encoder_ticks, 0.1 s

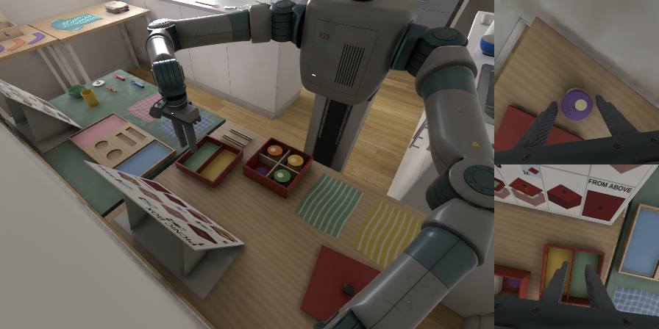R joints 83 53 -82 112 -93 94 -126, 561 -297 160, 0 0 -100, 8 -100 0, 35. L joints 80 26 -92 44 -92 79 -117, 794 324 35, 0 0 -100, 70 -71 0, 80. Torso joints 673. Base. Camera 901 234 722, -52 -42 -75, -61 80 -3
2995,2654,1117,3321,988,3118,611,35,2962,2341,1001,2545,1003,2949,714,80,673,0,0,2048

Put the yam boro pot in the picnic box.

2995,2654,1117,3321,988,3118,611,35,2962,2339,1001,2538,1004,2950,710,76,673,0,0,2048
